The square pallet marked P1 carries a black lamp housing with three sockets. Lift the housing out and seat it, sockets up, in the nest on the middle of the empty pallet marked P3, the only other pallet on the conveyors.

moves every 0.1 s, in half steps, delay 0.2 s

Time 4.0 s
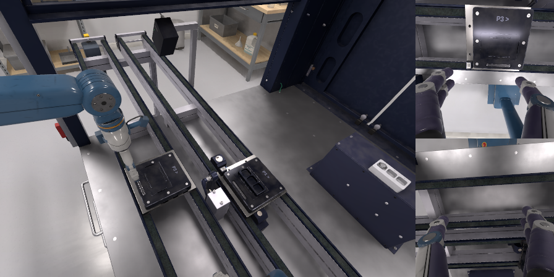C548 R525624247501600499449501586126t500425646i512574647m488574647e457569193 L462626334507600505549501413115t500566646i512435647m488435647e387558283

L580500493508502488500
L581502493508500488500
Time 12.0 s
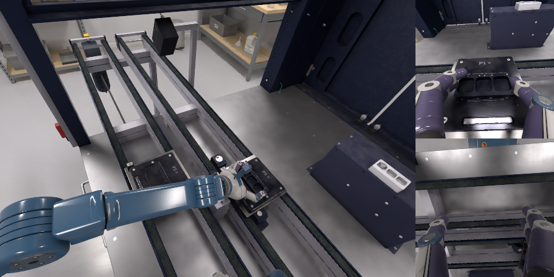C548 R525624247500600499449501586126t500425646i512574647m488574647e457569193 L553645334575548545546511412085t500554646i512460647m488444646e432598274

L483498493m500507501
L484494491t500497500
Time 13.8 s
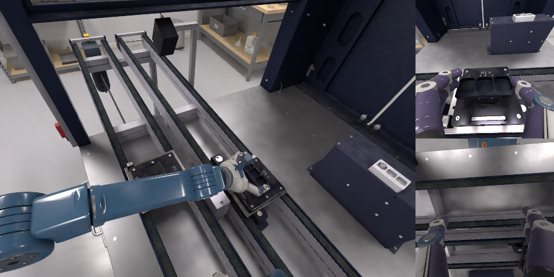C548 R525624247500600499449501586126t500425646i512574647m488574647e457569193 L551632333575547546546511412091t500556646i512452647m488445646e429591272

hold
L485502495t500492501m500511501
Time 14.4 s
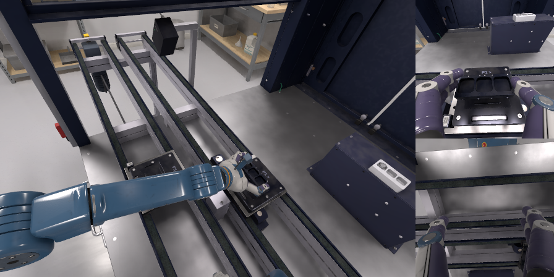C548 R525624247500600499449501586126t500425646i512574647m488574647e457569193 L550632334575547546546511412089t500556646i512454647m488444646e429590272

L466496517502500501500
L461498520t500494501m500509501
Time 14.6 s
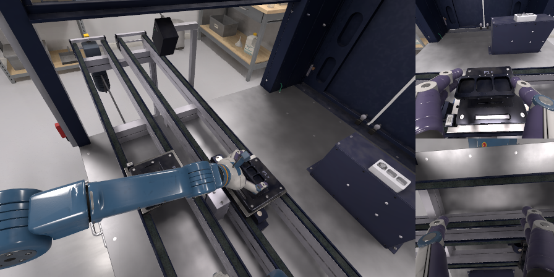C548 R525624247500600499449501586126t500425646i512574647m488574647e457569193 L548632336575547546546511412090t500556645i512453647m488444646e427589273

L458498523i500501500m500510501
L453494524501500502500t500492501i500502500m500511501
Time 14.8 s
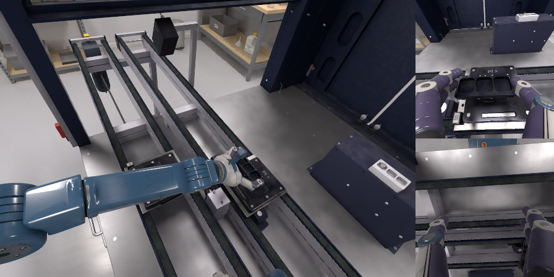C548 R525624247500600499449501586126t500425646i512574647m488574647e457569193 L545632338575547546546511412090t500556645i512453647m488445646e426586274

L448494526
L444494525
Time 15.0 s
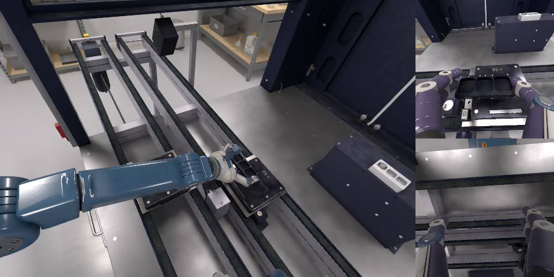C548 R525624247500600499449501586126t500425646i512574647m488574647e457569193 L542632341575548546546512412090t500556646i512453647m488445646e423583276

L442496526t500492500
L441496524m500510500
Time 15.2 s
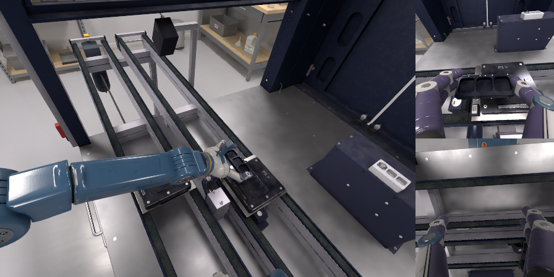C548 R525624247500600499449501586126t500425646i512574647m488574647e457569193 L537631344575548546546512412089t500556646i512454647m488445646e420580277

L437496523500498500500t500493500
L434496518501498498500t500494501m500510501
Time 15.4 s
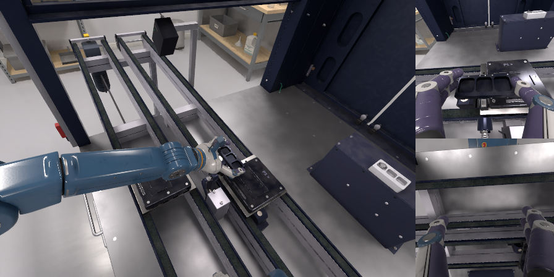C548 R525624247500600499449501586126t500425646i512574647m488574647e457569193 L531631347575548546546512412089t500555645i512454647m488444646e416576279

L433496515t500495501i500499500m500509501
L432498511500498500500i500498500
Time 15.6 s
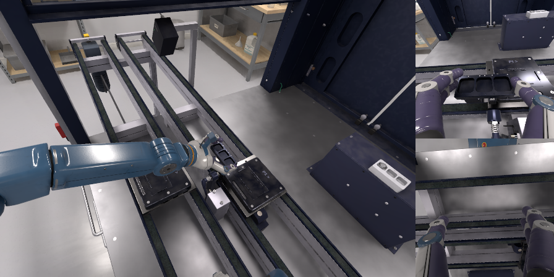C548 R525624247500600499449501586126t500425646i512574647m488574647e457569193 L523631350575547546546512412089t500555646i512454647m488444646e412572280

L432502503500498500500t500496500m500508501
L430504498t500495500i500499500
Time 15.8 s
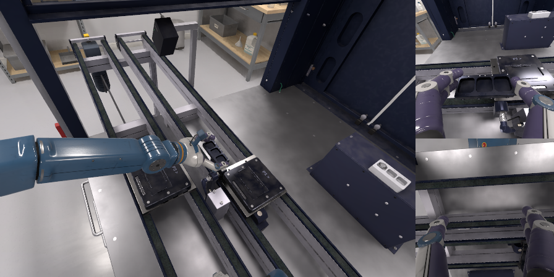C548 R525624247500600499449501586126t500425646i512574647m488574647e457569193 L518631351575547547547512412090t500556646i512454647m488444646e407569281

L430502496499498498500t500494500i500501500m500510501
L433502494t500492501m500511501
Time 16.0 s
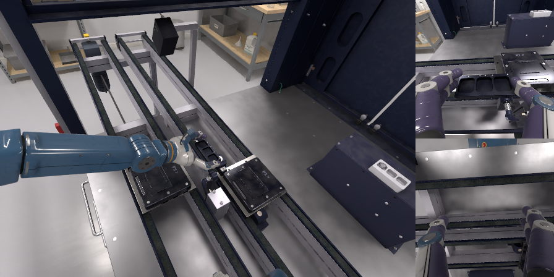C548 R525624247500600499449501586126t500425646i512574647m488574647e457569193 L511631351575546547547512413090t500556645i512453647m488445646e402566282

L433504488i500502500
L434506482m500510501
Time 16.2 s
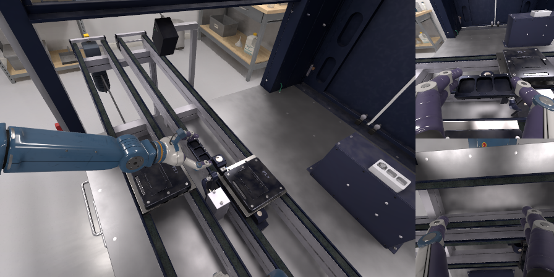C548 R525624247500600499449501586126t500425646i512574647m488574647e457569193 L503632351575546547548511413089t500556646i512454647m488445646e396563284

L437506479t500493500
L440508478
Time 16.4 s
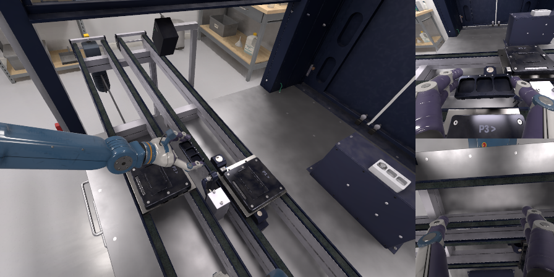C548 R525624247500600499449501586126t500425646i512574647m488574647e457569193 L498633350575546547548511413089t500555646i512454647m488444646e391561285

L443508475
L446508471t500494500i500499500m500510500
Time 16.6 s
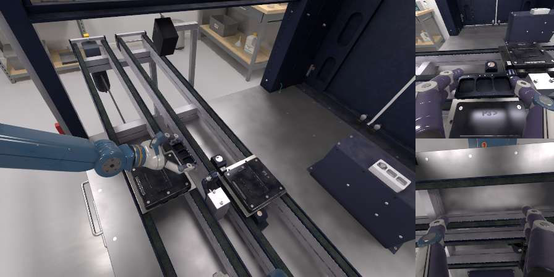C548 R525624247500600499449501586126t500425646i512574647m488574647e457569193 L493634347575546547548511413089t500555645i512455647m488444646e386559285

L448506470
L452506471t500495501m500509501
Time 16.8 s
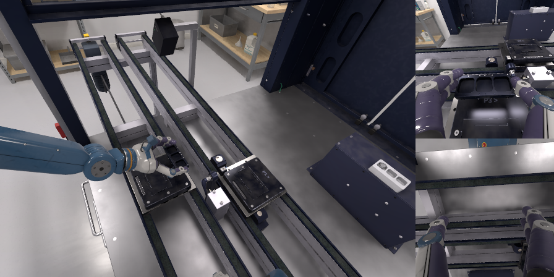C548 R525624247500600499449501586126t500425646i512574647m488574647e457569193 L487635345575546547548511413089t500555645i512455647m488444646e381557286

L456506472498500499500i500498500m500508501
L460506473t500496501
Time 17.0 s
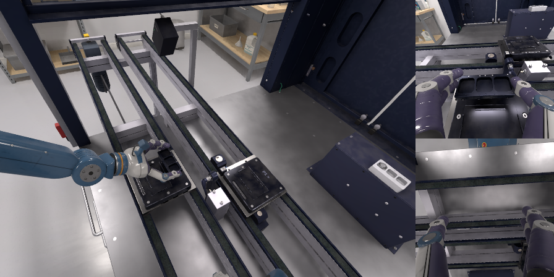C548 R525624247500600499449501586126t500425646i512574647m488574647e457569193 L483636342575546547548511413089t500556645i512454647m488445646e376557286

L465504477
L468504480t500493501i500501500m500510501
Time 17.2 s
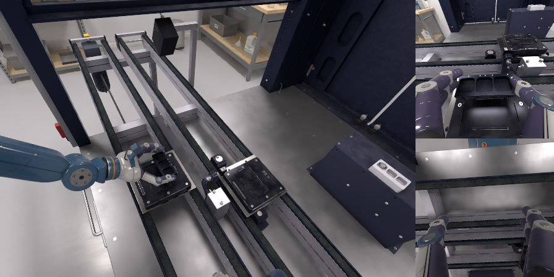C548 R525624247500600499449501586126t500425646i512574647m488574647e457569193 L478637338576546546548510413090t500556646i512453647m488445646e373556287

L472504481t500491500i500502500m500511500
L479500485499500502500t500490500i500503500m500512500
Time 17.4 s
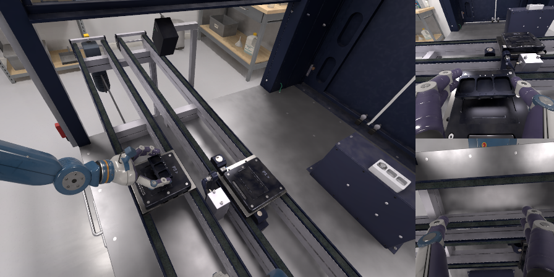C548 R525624247500600499449501586126t500425646i512574647m488574647e457569193 L476638337576546547548510413090t500556646i512453647m488445646e370556287

L486498492t500491500m500511500
Lt500493501i500501500m500510501
